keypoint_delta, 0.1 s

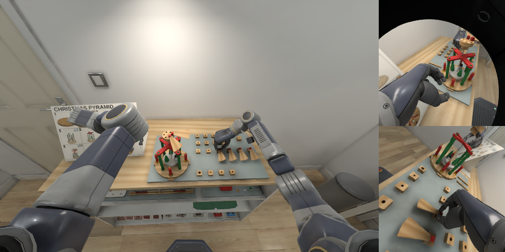R 171 573 441, 0 100 0, -100 0 -3, 0, tips 15 38 124, 16 58 124, 7 44 64, -10 41 57, -22 41 52. L -252 466 380, 44 79 -43, -70 0 -71, 28, tips 15 -25 125, 24 -69 125, 7 -68 126, -10 -40 66, -22 -39 60. Base. Camera 618, 0 67 74, 100 0 0

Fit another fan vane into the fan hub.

R500497500t501514495i502487495m500500499r500501499l500501499 L500500500497500497503500503t500500500r500500500l500500499 B500500500
